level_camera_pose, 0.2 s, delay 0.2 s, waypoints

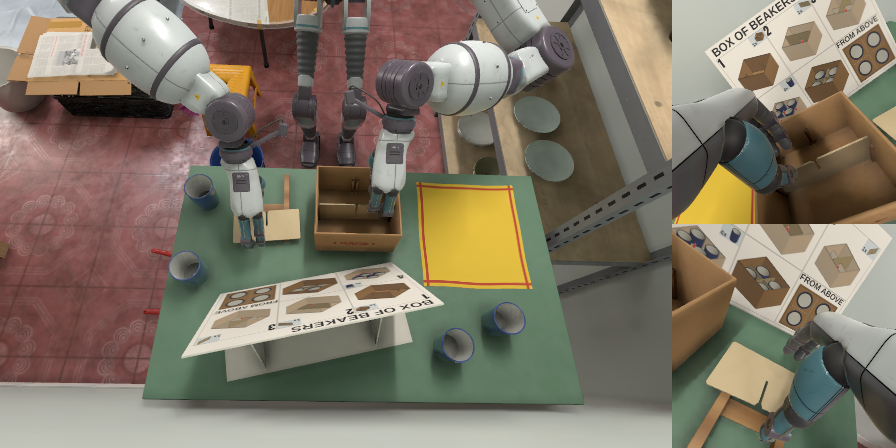R -159 774 343, 0 100 0, 4 0 -100, 107, tips 21 -6 153, 30 122 155, 6 122 154. L 115 703 364, -7 100 -6, -4 6 100, 24, tips 21 -35 153, 30 -80 155, 6 -80 155. Base. Camera 835, 4 92 39, 100 -4 0
R460693336500600500504500400107t500500500i500500500m500500500 L529676341493600494496506600024t500500500i500500500m500500500 B500500500

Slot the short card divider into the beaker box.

R460701333500600500504500400080t500515500i500486500m500485500 L529676341494600494495506600036t500506500i500494500m500494500 B500500501
